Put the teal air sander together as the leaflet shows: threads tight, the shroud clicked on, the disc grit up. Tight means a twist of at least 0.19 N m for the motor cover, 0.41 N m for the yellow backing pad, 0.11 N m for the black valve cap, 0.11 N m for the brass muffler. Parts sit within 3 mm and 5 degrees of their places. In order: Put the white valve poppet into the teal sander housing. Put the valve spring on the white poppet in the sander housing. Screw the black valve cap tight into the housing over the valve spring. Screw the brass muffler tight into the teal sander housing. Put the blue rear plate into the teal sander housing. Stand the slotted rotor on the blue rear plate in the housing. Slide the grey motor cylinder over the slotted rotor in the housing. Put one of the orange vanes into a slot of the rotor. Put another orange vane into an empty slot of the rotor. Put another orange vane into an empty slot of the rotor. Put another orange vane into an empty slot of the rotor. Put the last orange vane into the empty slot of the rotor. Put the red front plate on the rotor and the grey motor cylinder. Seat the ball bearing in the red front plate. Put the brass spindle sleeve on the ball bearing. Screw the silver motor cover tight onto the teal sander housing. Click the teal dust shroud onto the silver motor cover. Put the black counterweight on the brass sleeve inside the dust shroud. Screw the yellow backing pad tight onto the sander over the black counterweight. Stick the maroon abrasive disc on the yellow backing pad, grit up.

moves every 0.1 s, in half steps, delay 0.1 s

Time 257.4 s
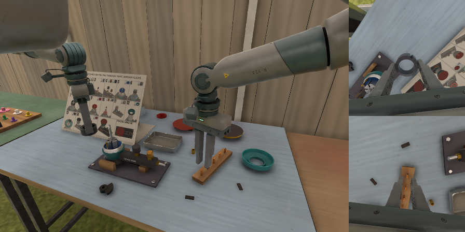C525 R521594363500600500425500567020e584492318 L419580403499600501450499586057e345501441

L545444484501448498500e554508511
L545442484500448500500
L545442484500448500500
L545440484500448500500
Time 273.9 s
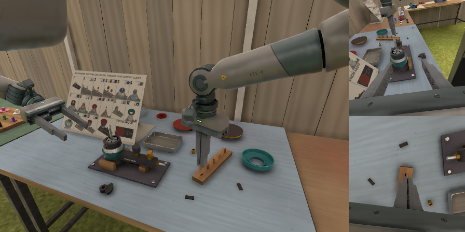C525 R519594365500600500425500566002e583493320 L416575387584541464461499408078e290500396

R413440556500486500500
R408444558500484500500e461512616
R405448559500484500500 Le502498507
R405448559500484500500
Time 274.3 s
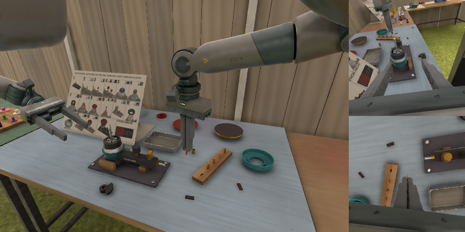C525 R507584372500600500420500561002e579494333 L415575387584541464461499408078e290500396

R406448557500484500500
R406450557500484500500
R402460551500484500500
R397472547500484500500
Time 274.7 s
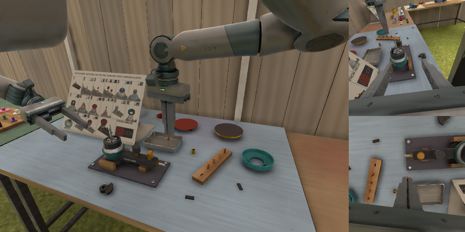C525 R493577382500600500416500554002e571495351 L415575387584541464461499408078e290500397

R391484541500486500500
R388492537502488501500
R386496537502488501500
R386500537501488503500
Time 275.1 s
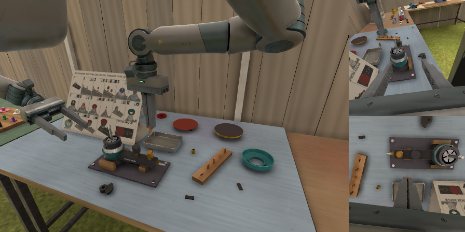C525 R477573389500600500412501547002e558498367 L415575387584541464461499408078e290500397

R386500537501488503500
R389502531501488503500
R398508507502490501500
R414514479
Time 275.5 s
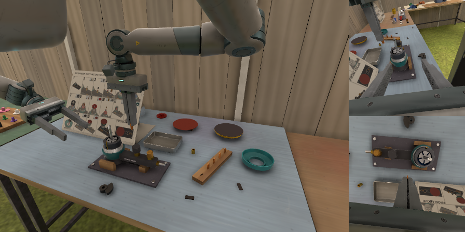C525 R460573395500600500409500541002e543501379 L415575387584541464461499408078e290500397

R437518458500496500500
R459516451
R478512463
R490506477
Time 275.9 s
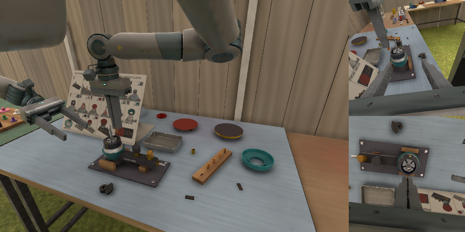C525 R448576392500600500408500538002e533506383 L415575387584540464461499408078e290500397

R497502490
hold
hold
hold
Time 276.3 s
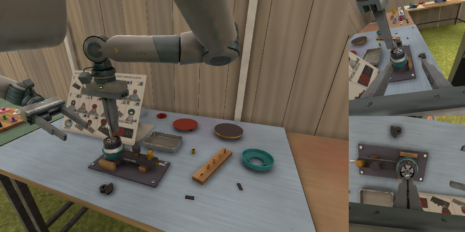C525 R447577389500600500408500538002e531507383 L415575387584540464461499408078e290500397

hold
hold
R503498497
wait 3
R502500494
hold
R500502494
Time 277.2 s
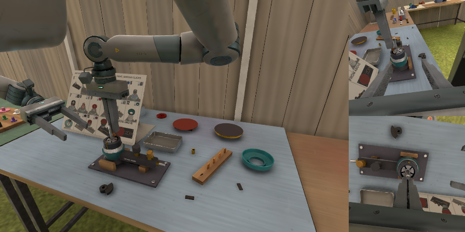C525 R447577389500600500408500538002e532507383 L415575387584540464461499408078e290500397

R500502494
hold
hold
hold
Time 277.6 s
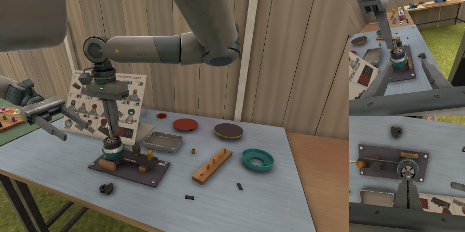C525 R447577388500600500408500538002e532508383 L415575387584540464461499408078e290500397

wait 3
R501500498
R501502498
R501504498
hold
R501504496
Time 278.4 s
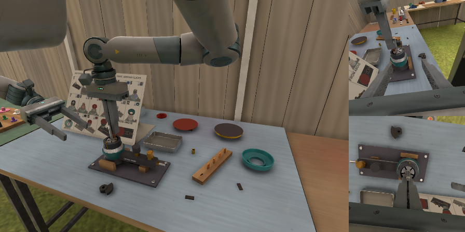C525 R447578388500600500408500538002e532508382 L415575387584540464461499408078e290500397

hold
R501504496
hold
R501504498
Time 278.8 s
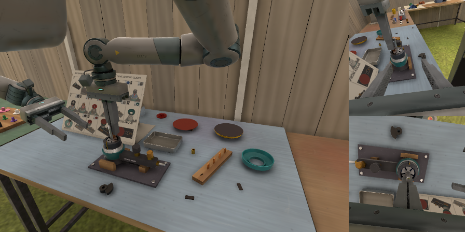C525 R447579388500600500408500538002e532508382 L415575387584540464461499408078e290500397

R501504498
R501504498
hold
R501504498
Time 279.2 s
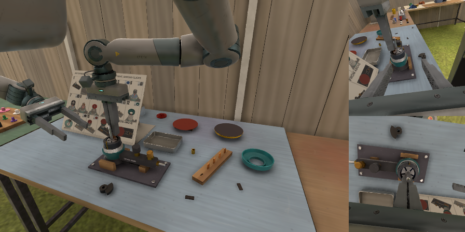C525 R447579388500600500408500538002e532508382 L415575387584540464461499408078e290500397

hold
R501504496
R501504496
hold
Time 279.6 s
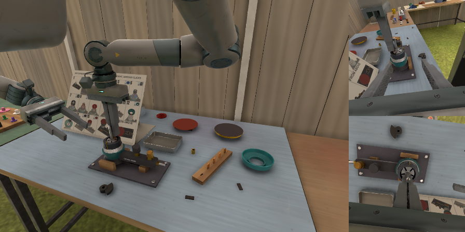C525 R447580388500600500408500538002e532509382 L415575387584540464461499408078e290500397

R501504498
hold
R501504498
hold
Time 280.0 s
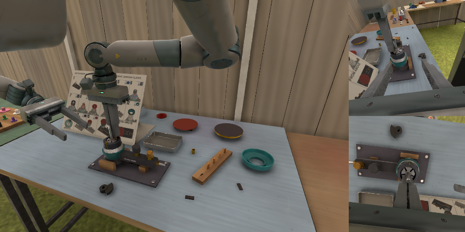C525 R447581388500600500408500538002e532509382 L415575387584540464461499408078e290500397

hold
hold
hold
R501498498500500500514
R501498498500500500507
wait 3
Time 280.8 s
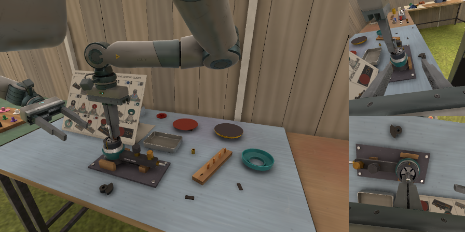C525 R447581388500600500408500538002e531509381 L415575387584540464461499408078e290500397

hold
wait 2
R501498496
hold
R503488499
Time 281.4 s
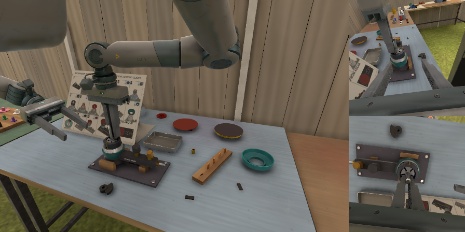C525 R447581388500600500408500538008e531509382 L415575387584540464461499408078e290500397

R507472505
R525460512502502501500
R553458519502508501500
R582466522500512500500
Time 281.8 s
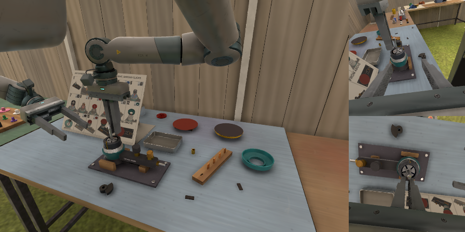C525 R448577390500600500408500539008e532507382 L415575387584540464461499408078e290500397

R601474521500516500500
R610488509500516500500
R613502491500516500500
R614514474501514498505
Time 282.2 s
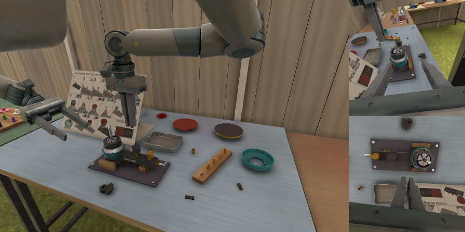C525 R463574393499600500411499546008e545502377 L415575387584540464461499408078e290500397

R614524463501512498500
R611528458500512500500
R612528456500512500500
R612530456500512500500
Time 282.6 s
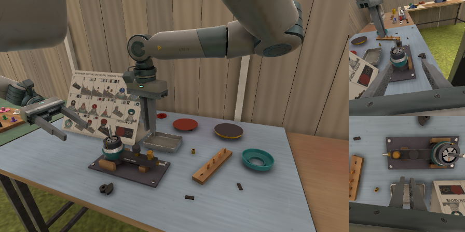C525 R480577388500600500414500552013e559500365 L415575387584540464461499408078e290500397

R612530456500514500500
R611530454500512500500
R611530454500514500500
R612530456501512498500
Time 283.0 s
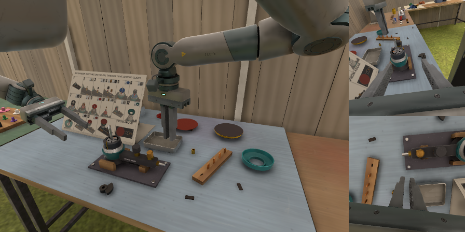C525 R497582382500600500418500557013e571497349 L415575387584541464461499408078e290500397

R611530458501512498500
R611532458501512498500
R609530457500512500500
R600538460500512500500e534470414
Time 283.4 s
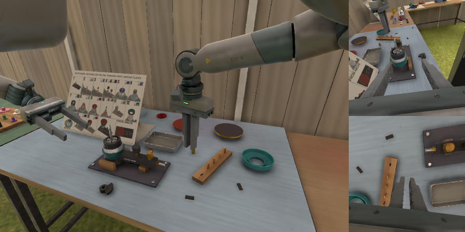C525 R514587375500600500422500562013e580493333 L415575387584541464461499408078e290500397

R582552466500510500500
R557562475
R534564485
R514550493
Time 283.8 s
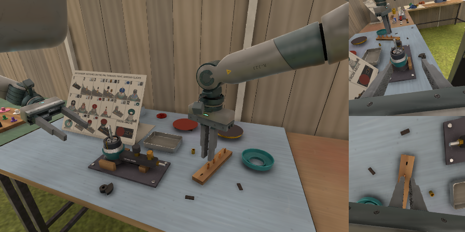C525 R526595371500600500425500566013e584490321 L416575387584541464461499408078e290500397

R504532495
hold
hold
R501500498
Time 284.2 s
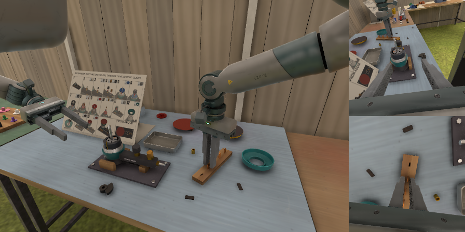C525 R527600370500600500425500566013e583492320 L415575387584541464461499408078e290500397

hold
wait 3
R497498501
hold
hold
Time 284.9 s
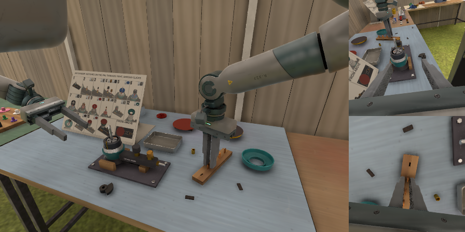C525 R527600370500600500425500566013e583493320 L415575387584541464461499408078e290500397

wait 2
R501500498
R499502497500500500496
hold
R499502497500500500496
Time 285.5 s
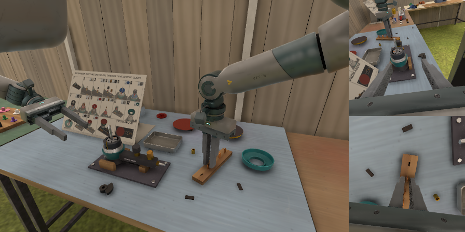C525 R527600370500600500425500566008e583493320 L415575387584541464461499408078e290500397

R501500498500500500497
hold
R501500498500500500497
hold
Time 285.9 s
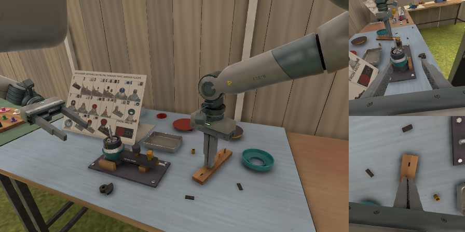C525 R527601370500600500425500566002e583493321 L415575387584541464461499408078e290500397

hold
R499498497500500500504
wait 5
R501480498
R496458500
